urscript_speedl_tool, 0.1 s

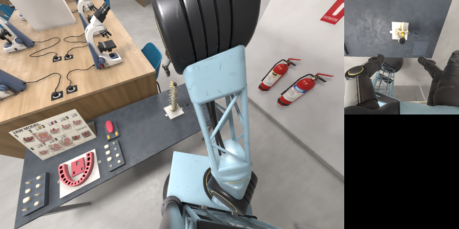R 25 476 654, 5 100 3, 88 -5 48, 89, tips 0 -57 176, 30 124 158, 0 55 178, -30 124 157. Camera 998, 0 84 54, 100 0 0

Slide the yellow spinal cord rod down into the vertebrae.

halt
